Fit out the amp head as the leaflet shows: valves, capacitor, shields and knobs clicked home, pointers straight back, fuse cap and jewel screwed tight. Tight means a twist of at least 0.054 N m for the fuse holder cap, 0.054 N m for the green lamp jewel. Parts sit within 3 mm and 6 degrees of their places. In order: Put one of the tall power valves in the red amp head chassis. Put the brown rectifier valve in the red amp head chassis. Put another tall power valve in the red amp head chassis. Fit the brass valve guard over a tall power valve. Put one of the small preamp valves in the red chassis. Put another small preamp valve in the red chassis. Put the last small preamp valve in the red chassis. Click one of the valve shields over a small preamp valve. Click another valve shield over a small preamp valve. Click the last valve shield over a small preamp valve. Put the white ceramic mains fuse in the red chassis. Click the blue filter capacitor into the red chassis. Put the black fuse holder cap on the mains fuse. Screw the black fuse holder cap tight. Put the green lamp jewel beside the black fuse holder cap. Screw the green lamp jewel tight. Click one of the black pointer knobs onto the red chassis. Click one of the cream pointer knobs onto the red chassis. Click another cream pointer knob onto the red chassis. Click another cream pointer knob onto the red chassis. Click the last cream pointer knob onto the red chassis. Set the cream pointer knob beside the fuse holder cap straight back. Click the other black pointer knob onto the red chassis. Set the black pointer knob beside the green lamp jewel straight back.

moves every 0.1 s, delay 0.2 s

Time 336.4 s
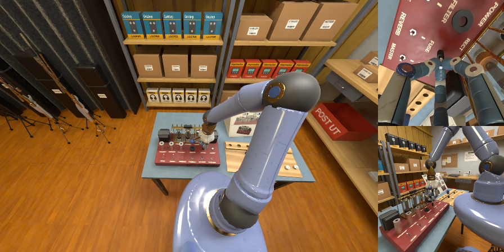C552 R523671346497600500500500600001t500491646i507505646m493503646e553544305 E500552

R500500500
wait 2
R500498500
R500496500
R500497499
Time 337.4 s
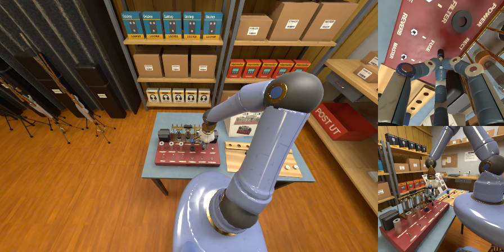C552 R523670345497600500500500600001t500491646i508505646m493504646e553543304 E500552

R500504500
R500505500
R500499500
R500497500
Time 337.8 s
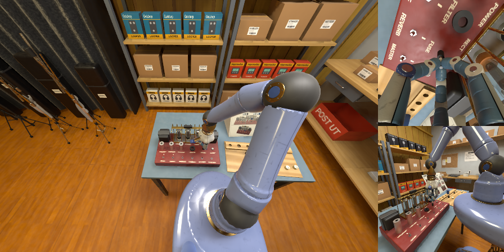C552 R523672345497600500500500600001t500491646i508504646m493504646e553544305 E500552

hold
hold
hold
hold
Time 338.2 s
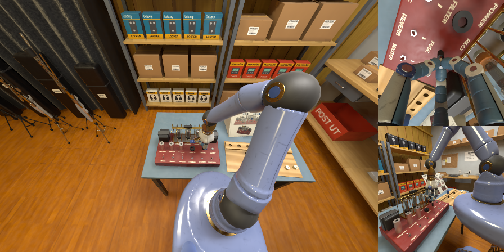C552 R523671345497600500500500600001t500491646i508504646m493504646e553544305 E500552

R500499500
R500497500t501507497i490495495m509495496
R500495500
R500497499
R501500499
R501502501
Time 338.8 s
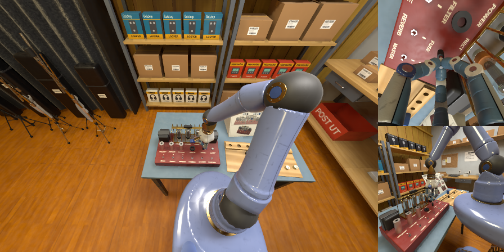C552 R522670345497600500500500600001t500491646i508504646m493504647e553543304 E500552

R501504502
R500505501
R500505500
R500504499
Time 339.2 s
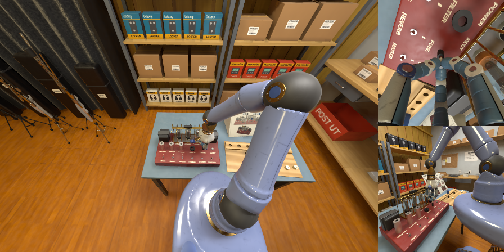C552 R523671345497600500500500600001t500491646i508504646m493504647e553544304 E500552

R500498500
R500497500
hold
hold
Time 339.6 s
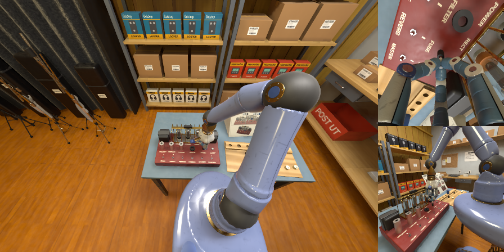C552 R523671346497600500500500600001t500491646i508504646m493504647e553544305 E500552

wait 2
R500498500
R500496500
R499496499
R498498498m510494494
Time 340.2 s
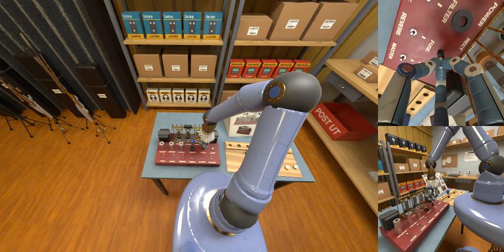C552 R523671345497600500500500600001t500491646i508504646m493504647e553544304 E500552

R498501498
R499503500
R500505501
R500505501
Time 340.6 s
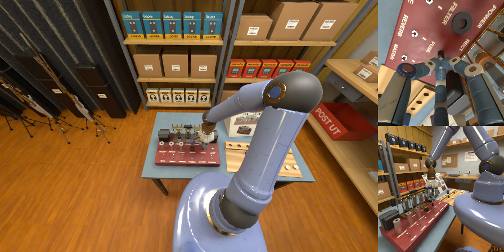C552 R522670345497600500500500600001t500491646i508504646m493504647e553543304 E500552

R500505500
R500499500
R500497500
hold
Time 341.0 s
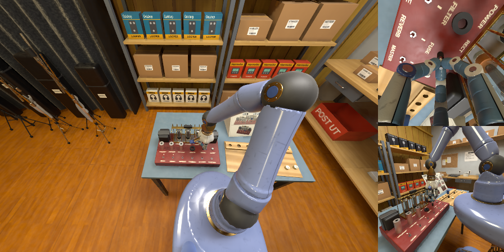C552 R522672345497600500500500600001t500491646i508504646m493504647e553544305 E500552

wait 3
R500499500
R500497500
R500496499
R502498498
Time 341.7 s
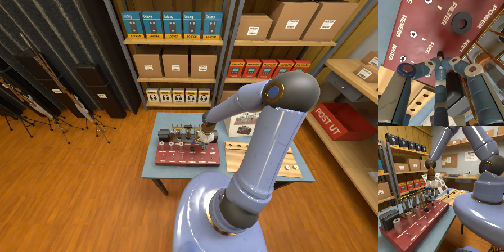C552 R522671345497600500500500600001t500491646i508504646m493504647e553544304 E500552

R503500498
R503502500
R502504501
R500505501
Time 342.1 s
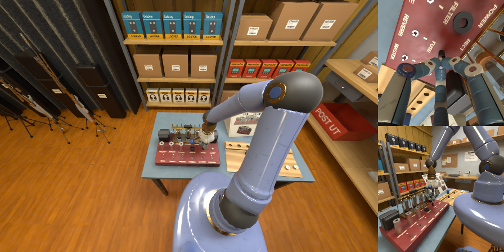C552 R523670345497600500500500600001t500491646i508504646m493504647e553543303 E500552

R500504500
R500500500
R500498500
hold
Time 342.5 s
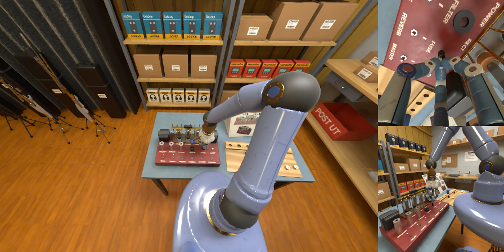C552 R523672345497600500500500600001t500491646i508504646m493504647e553544305 E500552

Rt501508496i491495495m509495495
hold
hold
hold
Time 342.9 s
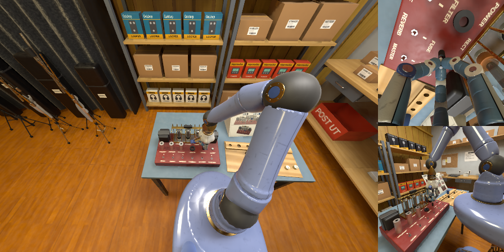C552 R523671345497600500500500600001t500491646i508504646m493504647e553544304 E500552

R500498499
R500496499
R501496500
R501498502
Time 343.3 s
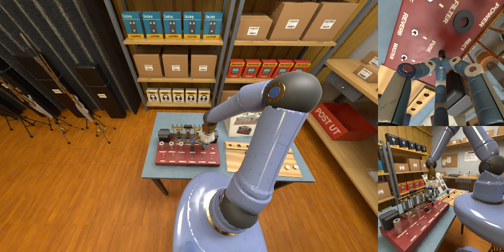C552 R523671345497600500500500600001t500491646i508504646m493504647e553543304 E500552

R501501502
R500504502
R500504502
R500504501
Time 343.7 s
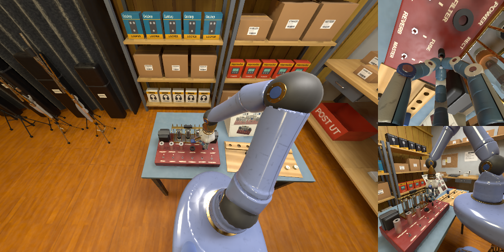C552 R523671345497600500500500600001t500491646i508504646m493504647e553543304 E500552

R500505499
R500500500
R500497500
hold
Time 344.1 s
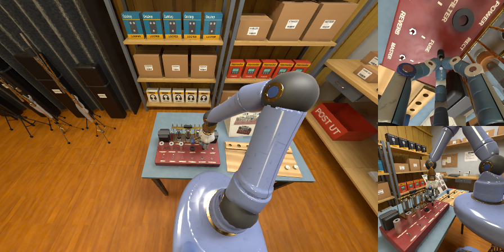C552 R523672346497600500500500600001t500491646i508505646m493504647e553544305 E500552

hold
hold
hold
hold
R500498500
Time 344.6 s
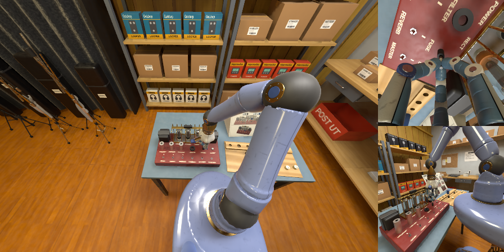C552 R523671346497600500500500600001t500491646i508505647m493504647e553544304 E500552

R500496500
R499496500
R498499500
R498502501
R499503502
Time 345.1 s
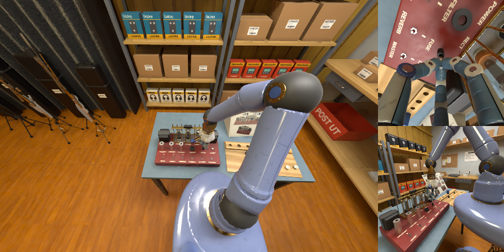C552 R523670346497600500500500600001t500491646i508505647m493504647e553543304 E500552

R500504501
R500505500
R500505499
R500499500
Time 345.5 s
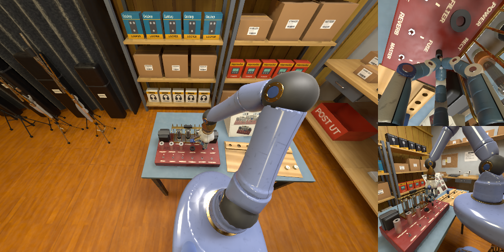C552 R523671346497600500500500600001t500491646i508505647m493504647e553544305 E500552

R500497500
hold
hold
hold
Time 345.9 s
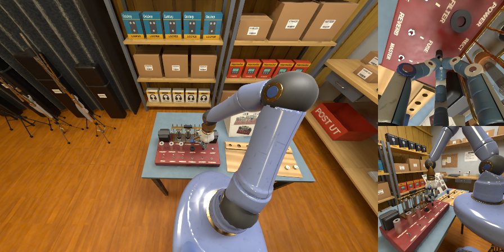C552 R522671346497600500500500600001t500491646i508505647m493504647e552544305 E500552

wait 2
R500497500
R500495500
R501497499
Rt501507496i491494494m510495494
R502502500
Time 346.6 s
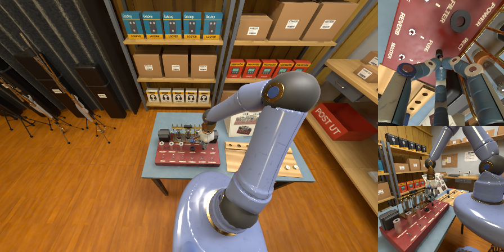C552 R522670346497600500500500600001t500491646i508505647m493504647e552543304 E500552

R501504502
R500504501
R500504500
R500505499
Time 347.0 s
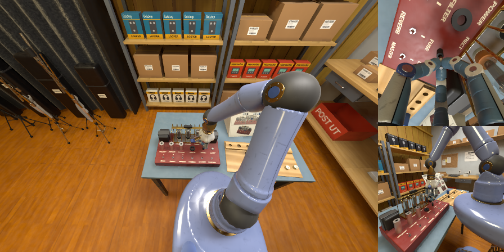C552 R523671346497600500500500600001t500491646i508504646m493504647e553544305 E500552

R500506500
R500497500
hold
hold
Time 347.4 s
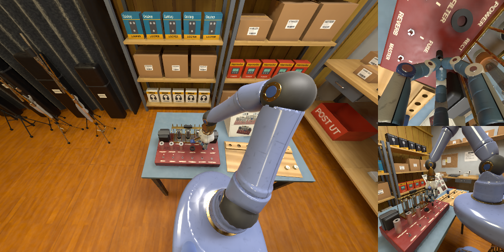C552 R523673346497600501500500600001t500491646i508504646m494504646e552545306 E500552

hold
hold
hold
R501497500
R501495500
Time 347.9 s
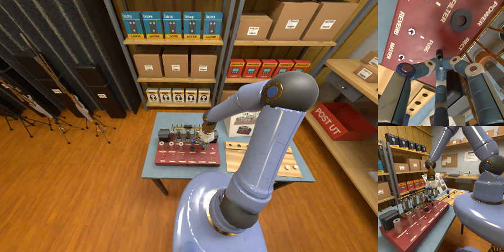C552 R523672346497600500500500600001t500491646i508504646m493504646e552544305 E500552

R500495499t501507497i491496496m509495495
R499498497
R499500496t501507497i490495495
R499500496
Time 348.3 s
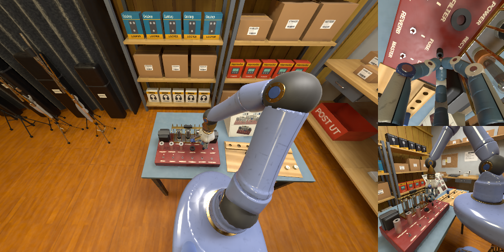C552 R523670346497600500500500600001t500491646i508505646m493504646e553543304 E500552

R499501498
R500503501
R501504501
R500504500
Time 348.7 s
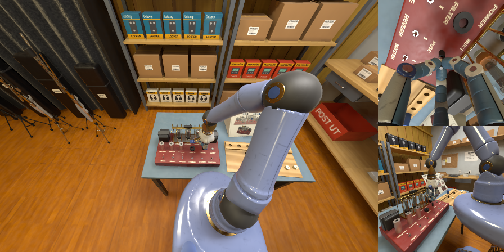C552 R523670345497600500500500600001t500491646i508505647m493504647e552543303 E500552

R500505499
R500505500
R500506500
R500498500
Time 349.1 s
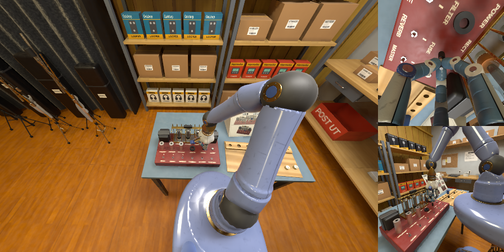C552 R523672345497600500500500600001t500491646i508505646m493504646e552544305 E500552

hold
Rt501507496m508494495
hold
hold
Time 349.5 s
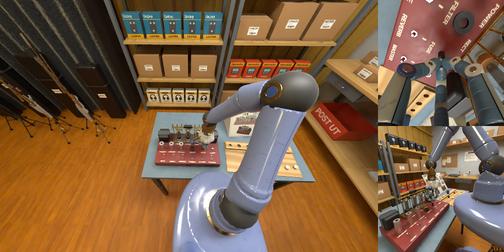C552 R523672345497600500500500600001t500491646i508505647m493504646e552544305 E500552

hold
R500497500
R500495500
R500494500
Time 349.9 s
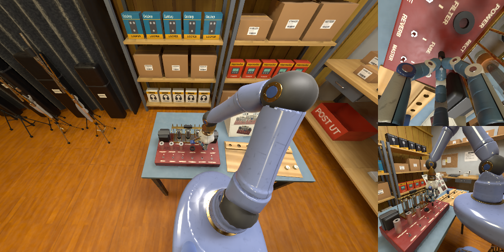C552 R523672345497600500500500600001t500491646i508505646m493504646e552544305 E500552

R501496500
R503499500
R503502501
R501504502
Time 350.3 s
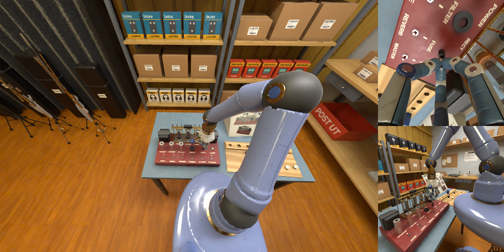C552 R523670345497600500500500600001t500491646i508505646m493504646e552543303 E500552

R500504502
R500504500
R500505499
R500506499t501507496i490494494m508495495
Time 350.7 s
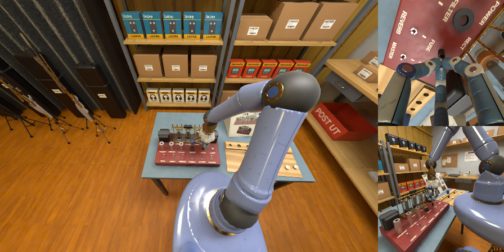C552 R523671345497600500500500600001t500491646i508505646m493504646e552544304 E500552

R500505500
R500498500
hold
hold
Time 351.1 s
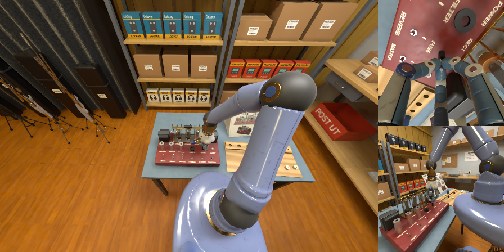C552 R523673345497600500500500600001t500491646i508505646m493504646e552544306 E500552

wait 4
R500501500t501507497i491494495m508496496
R500503500
R500504500
R500500500
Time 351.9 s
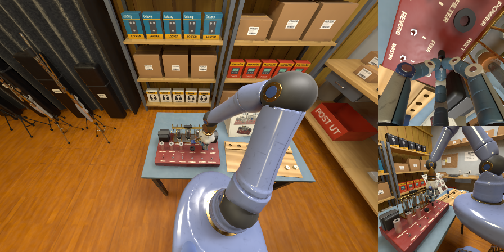C552 R523673345497600500500500600001t500491646i508505646m493504646e552544305 E500552

R500498500
hold
Rt501507496i490493493
hold
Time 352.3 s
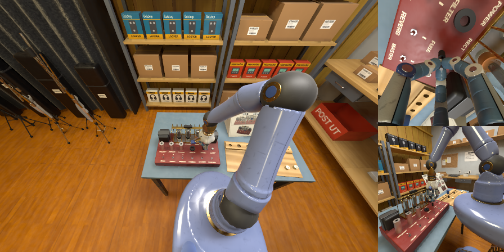C552 R523672345497600500500500600001t500491646i508505646m493504646e552544305 E500552

hold
R500499500t501507497i491494495
R501497500
R501495500
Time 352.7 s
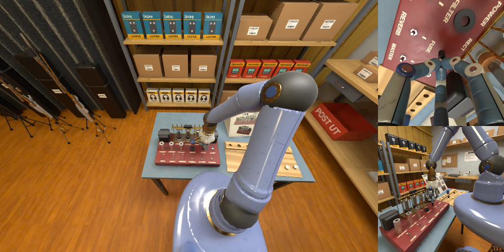C552 R523672345497600500500500600001t500491646i508504646m493504646e552544305 E500552

R500494500t501507496i490493493m507496496
R499495500
R498497500
R497499501t501507496i491494495
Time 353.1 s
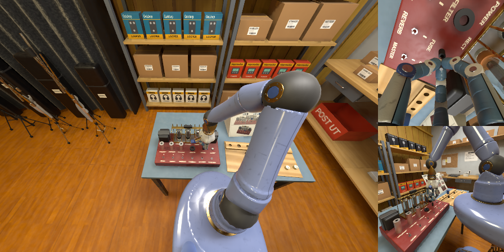C552 R523671345497600500500500600001t500491646i508505646m493504646e552543304 E500552

R497500501
R498501501
R499502501t501507497i490493494
R500504502
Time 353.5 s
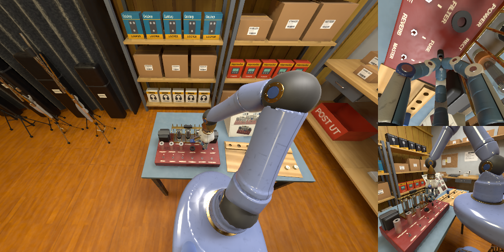C552 R522670345497600500500500600001t500491646i508505646m493504646e552543303 E500552

R500505501
R500505499
R500505499
R500505500
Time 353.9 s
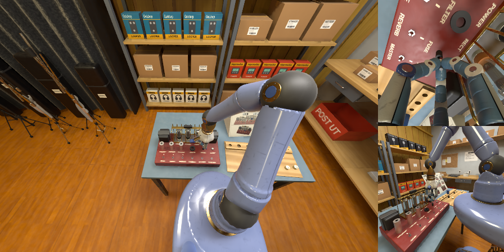C552 R522672346497600500500500600001t500491646i508504646m493504646e552544305 E500552

R500500500
R500498500
hold
Rt501508496i491494494
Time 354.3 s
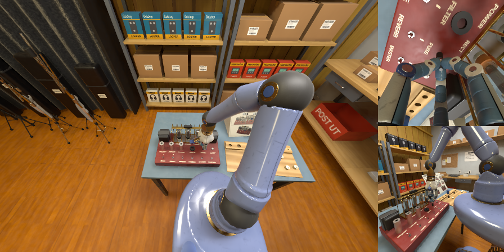C552 R522673346497600500500500600001t500491646i508504646m493504646e551544306 E500552

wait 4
R500501500
R500503500
R500505500
R500500500
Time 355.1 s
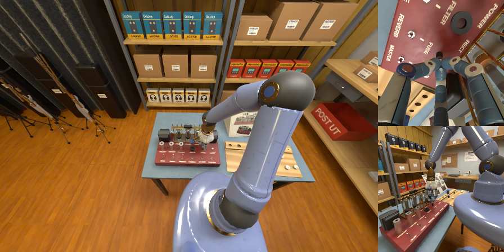C552 R522673346497600500500500600001t500491646i508504646m493504646e551544306 E500552

R500498500
R500499500
hold
hold
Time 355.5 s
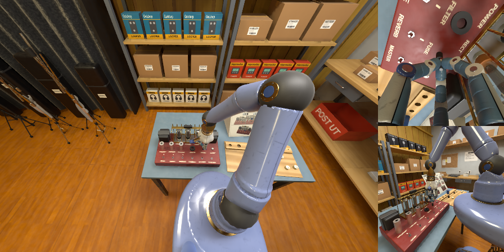C552 R522673346497600500500500600001t500491646i508504646m493504646e551544306 E500552

hold
R501499500
R501497500
R500495500
R500494500
R500495499
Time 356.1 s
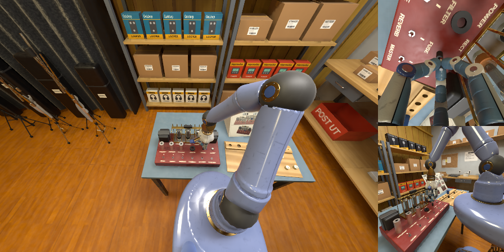C552 R522672346497600500500500600001t500491646i508504646m493504646e551544305 E500552

R501497499
R502499499
R502502500
R501504501
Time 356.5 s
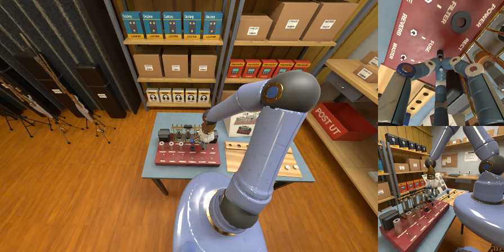C552 R522670345497600500500500600001t500491646i508504646m493504646e551543304 E500552

R500505501
R500505500
R500505499
R500505500
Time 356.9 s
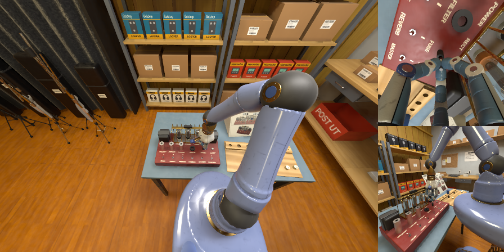C552 R523672346497600500500500600001t500491646i508504646m493504646e552544305 E500552

R500505500
R500505500501500500500
R500505500
R500505500
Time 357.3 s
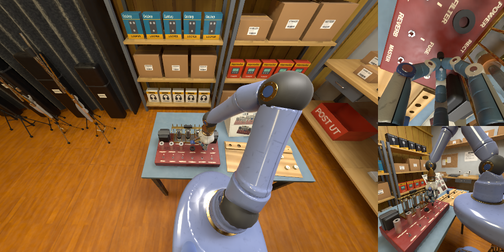C552 R523674345497600500500500600001t500491646i508504646m493504646e551545306 E500552

R500506500
R500505500
hold
R500499500
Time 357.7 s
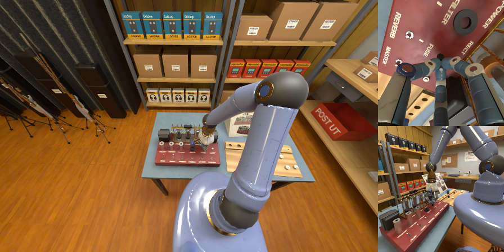C552 R523676346497600501500499600001t500491646i508504646m493504646e551546308 E500552

hold
R500499500
hold
hold
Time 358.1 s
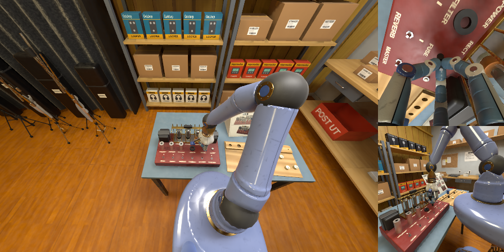C552 R523676346497600501500499600001t500491646i508504646m493504646e551546308 E500552

hold
R500498500t501504498i495497498m504498498
Rt500501500i499500500m501500500
R500498500t500499500i501500500m499500500
R500498500t500498500i501500500m499501500
